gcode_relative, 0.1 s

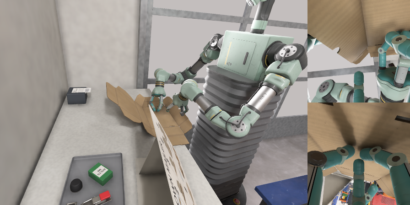R 437 -208 18, 25 51 -82, -87 49 4, 11, tips 0 -16 147, 8 6 144, -13 8 147. L 353 -135 64, -10 -61 -78, 96 14 -24, 89, tips 0 51 146, 49 -29 146, -44 -25 147. Base. Camera 861 666 549, -37 -82 -44, -92 37 8

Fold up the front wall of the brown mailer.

T1 G91 G1 X0.0 Y0.0 Z0.0 A0.0 B0.0 C0.0 S31.4
T1 M100 (index) 1.0 0.0 0.0
T2 G91 G1 X8.9 Y5.0 Z-3.0 A6.3 B2.9 C3.5 S93.5
T2 M100 (thumb) 0.0 2.9 0.0
T2 M100 (index) 2.2 -1.4 0.1
T2 M100 (middle) -3.2 -1.3 0.0
